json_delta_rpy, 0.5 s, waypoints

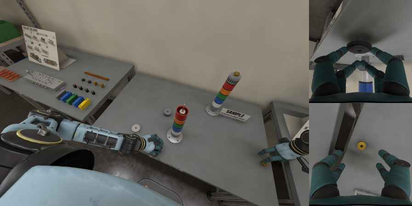R 514 -453 74, 1 0 -100, -46 89 -1, 80, tips 19 -48 131, 19 48 131, -19 48 131, -19 -48 131. L 351 104 43, 50 -49 -72, 69 72 0, 50, tips 18 30 131, 19 -36 131, -19 -7 130, -19 6 131. Base. Camera 123 30 711, 57 26 -78, 41 -91 0

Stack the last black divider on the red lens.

{"right": {"position": {"x": -0.1, "y": 0.5, "z": 0.3}, "rotation": {"roll": -0.1, "pitch": 0.0, "yaw": 0.0}, "grip": 0.71, "thumb": {"thumb_x": 0.0, "thumb_y": -0.2, "thumb_z": 0.0}, "index": {"index_x": 0.0, "index_y": -0.6, "index_z": -0.5}, "middle": {"middle_x": 0.0, "middle_y": 0.1, "middle_z": 0.3}, "ring": {"ring_x": 0.0, "ring_y": 0.2, "ring_z": 0.5}}, "left": {"position": {"x": 56.3, "y": 180.0, "z": -0.7}, "rotation": {"roll": 0.0, "pitch": 0.1, "yaw": 13.6}, "grip": 0.31, "thumb": {"thumb_x": 0.0, "thumb_y": -3.4, "thumb_z": -0.6}, "index": {"index_x": 0.0, "index_y": 5.9, "index_z": -0.7}, "middle": {"middle_x": 0.0, "middle_y": 3.6, "middle_z": -1.4}, "ring": {"ring_x": 0.0, "ring_y": -3.7, "ring_z": -1.4}}, "base": {"forward": -0.1, "left": -0.1, "turn_left": 0.0}}
